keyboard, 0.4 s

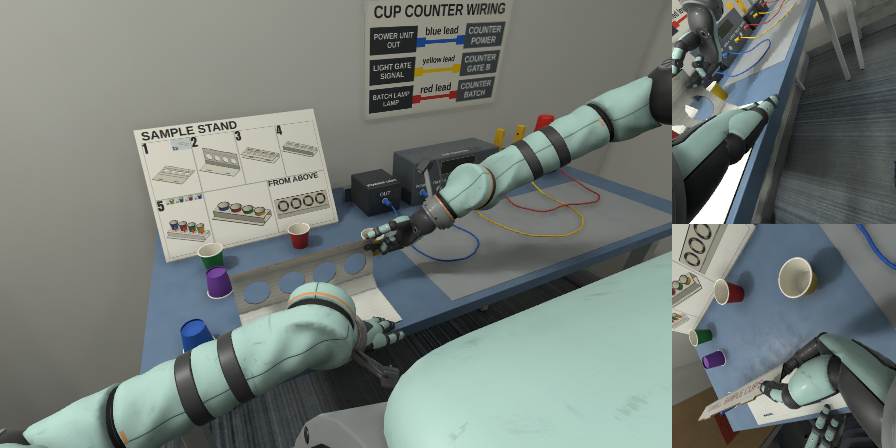R 52 339 498, -93 6 -37, -9 93 36, 3, tips 21 28 104, 13 51 105, 6 37 56. L 38 448 316, 9 99 -8, -40 -4 -91, 25, tips 46 -87 62, 22 -120 81, 3 -129 86. Base. Camera 444, -2 51 86, 100 4 0

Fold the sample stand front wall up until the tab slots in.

R> d1 s1 i1 j1 thumb 0 -2 0 index 0 2 -1 middle 0 0 3 L> x15
